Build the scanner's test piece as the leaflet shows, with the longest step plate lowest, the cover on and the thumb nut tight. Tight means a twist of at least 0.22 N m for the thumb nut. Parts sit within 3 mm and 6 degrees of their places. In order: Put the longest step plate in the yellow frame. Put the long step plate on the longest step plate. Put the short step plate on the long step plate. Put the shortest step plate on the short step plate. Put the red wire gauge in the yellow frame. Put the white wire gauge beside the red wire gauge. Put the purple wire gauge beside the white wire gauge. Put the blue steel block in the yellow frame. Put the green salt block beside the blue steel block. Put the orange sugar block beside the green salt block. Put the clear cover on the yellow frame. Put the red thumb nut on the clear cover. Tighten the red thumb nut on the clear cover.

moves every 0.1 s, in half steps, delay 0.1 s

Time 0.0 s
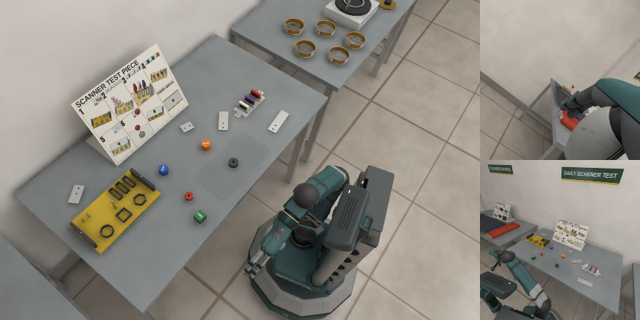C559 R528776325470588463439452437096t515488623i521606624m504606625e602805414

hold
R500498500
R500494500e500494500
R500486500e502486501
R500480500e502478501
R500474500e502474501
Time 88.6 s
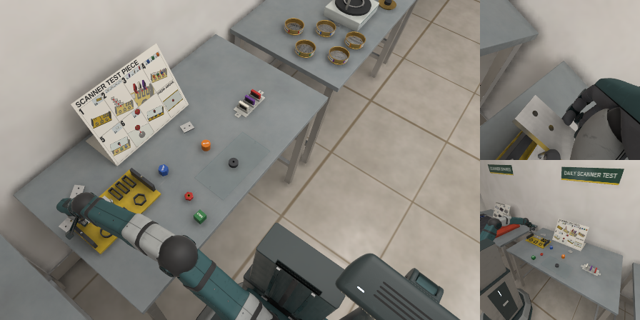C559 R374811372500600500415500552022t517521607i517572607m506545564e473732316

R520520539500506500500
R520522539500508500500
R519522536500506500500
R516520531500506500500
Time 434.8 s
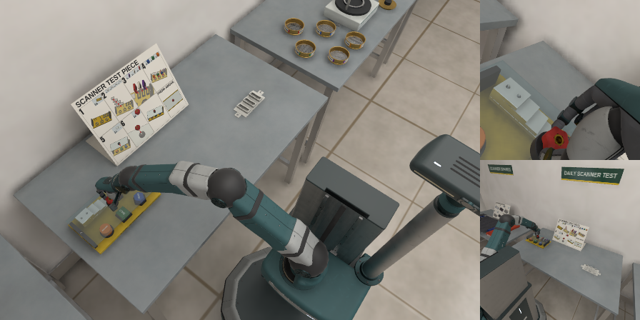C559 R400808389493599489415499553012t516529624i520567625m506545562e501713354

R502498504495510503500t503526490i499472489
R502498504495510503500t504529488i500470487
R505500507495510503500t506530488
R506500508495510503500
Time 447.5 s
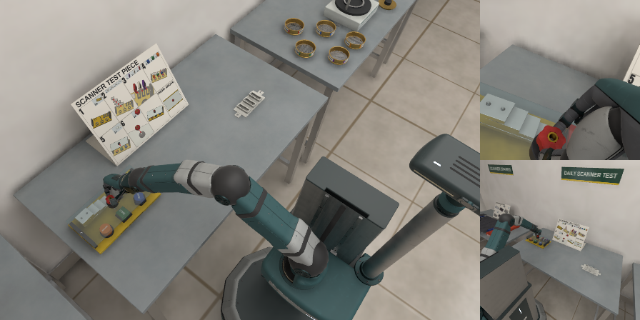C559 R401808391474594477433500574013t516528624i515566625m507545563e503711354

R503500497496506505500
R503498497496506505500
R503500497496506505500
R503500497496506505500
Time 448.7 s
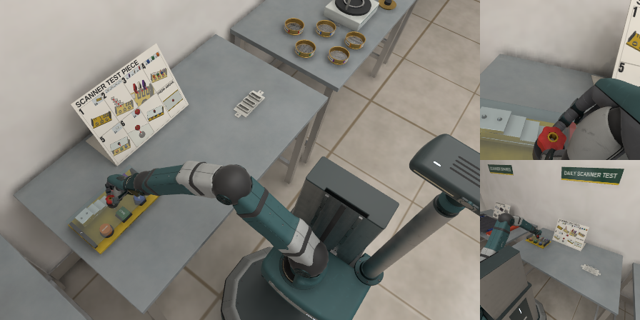C559 R401808390462589474442499582012t513529623i516567625m507545563e504710354

R504500498496506505500
R501500498496506505500
R503500500498504506500
R504500498498504506500t508529489
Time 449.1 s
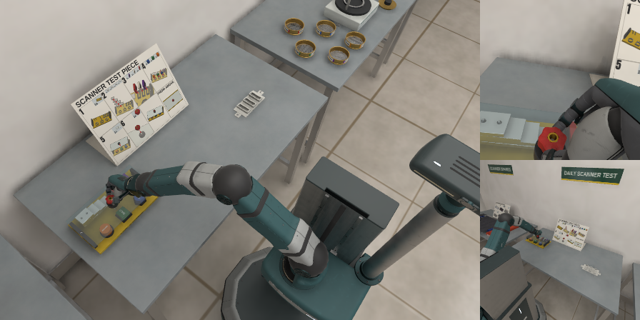C559 R401808390458587473445499584012t512529623i516567625m507545563e505710354

hold
R501500498
hold
hold
hold
hold
Rt509529489
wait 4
Rt510529489
hold
hold
R503500500497502503500
R503500500496504505500
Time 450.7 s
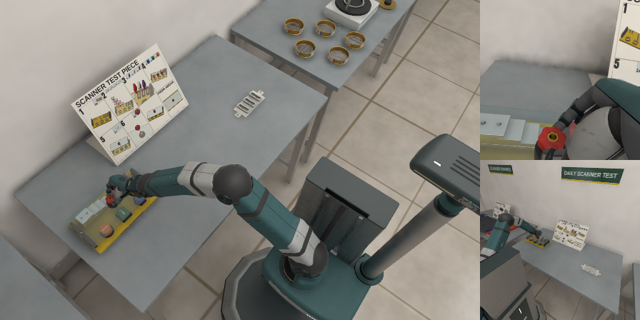C559 R401808390457586473446499584012t513529623i516567626m507545563e505710354

R503500500496506505500
R503500500496506505500
R503500500498506506500t511529488
R503500500498504506500
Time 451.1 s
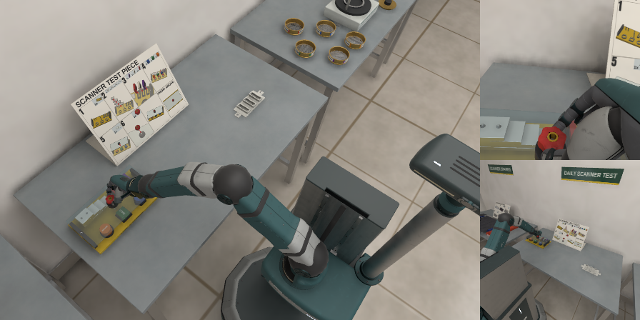C559 R401808390453584473449500586012t513530623i516567626m507545563e505709354

R503500500498504506500
R503500500496506505500
R502500501495506506500
R502500501496506507500
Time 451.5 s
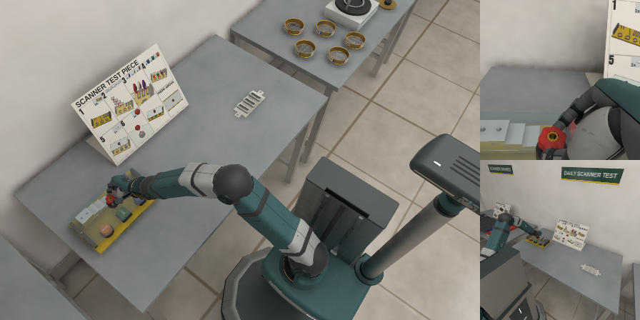C559 R401808390450582472451499587011t513530623i516568626m507545563e505709354

R502500501498504506500
R502500501498504506500t513528489
hold
R502500501497504503500
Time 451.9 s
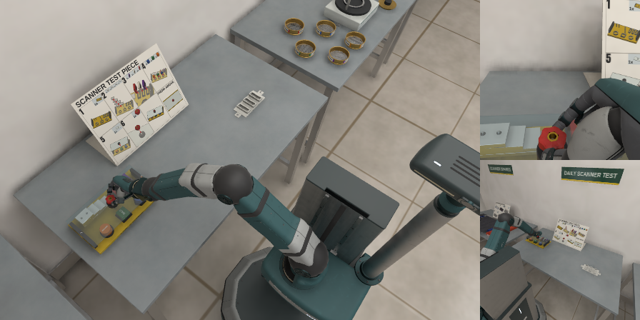C559 R401808390446579472454499589011t513530623i516568626m507545563e505709354

hold
R502500501497502503500
hold
R503500503499502502500
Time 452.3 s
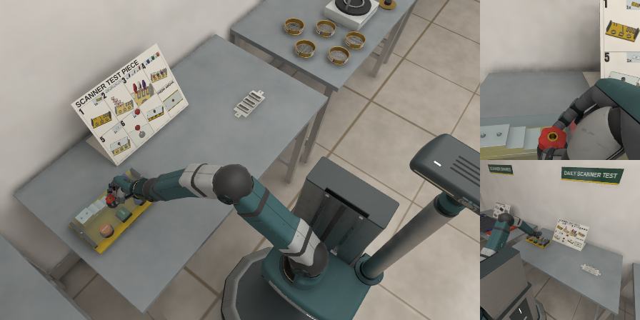C559 R401808390444578472455499589011t513530623i516568626m507545563e505709354

R503500503497502503500
hold
R502500501497502503500
Rt514528488
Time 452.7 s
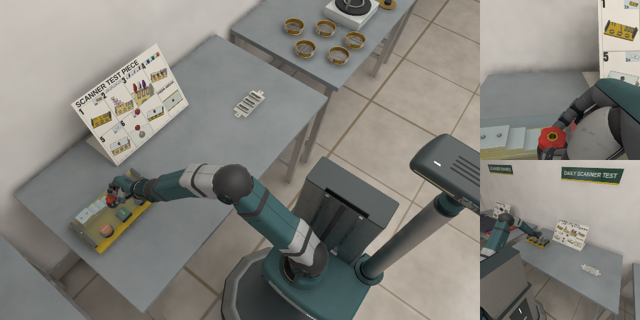C559 R401808390443577472455499589011t514530623i516568626m507545563e505709354

R502500501497502503500
hold
R502500501499504504500
R503500503498504506500
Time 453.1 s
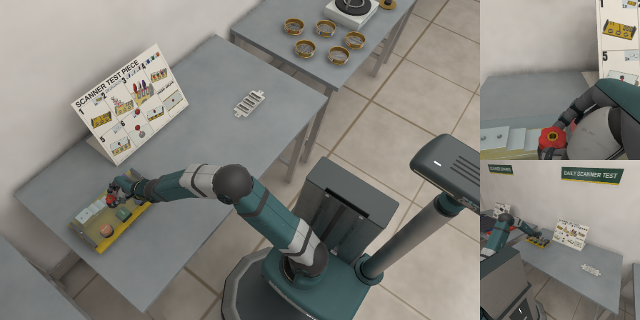C559 R401808390442576472456499590011t514530623i516568626m507545563e505709354

R503500503496504505500
hold
hold
R502500501497502503500
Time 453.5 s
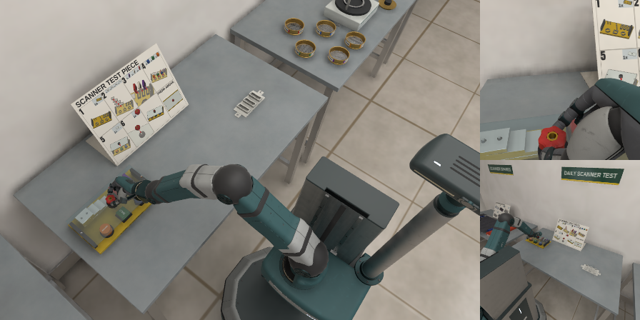C559 R401808390439575472458499591011t515530623i516568626m507545563e505710354

hold
R502500501497502503500
hold
R503500503499502502500
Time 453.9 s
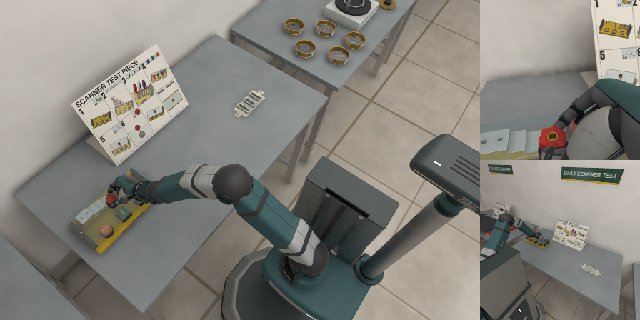C559 R401808390438574472458499591011t515530623i516568626m507545563e505710354

R503500503497502503500
Rt514528489
R502498501497502503500
hold
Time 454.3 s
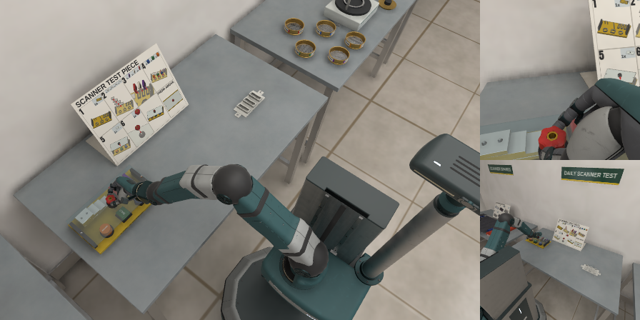C559 R401808390437573473459499591011t515530623i516568626m507545563e505710354

R502498501499502502500
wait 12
R501500498500500500500
hold
Rt514527488i505466485
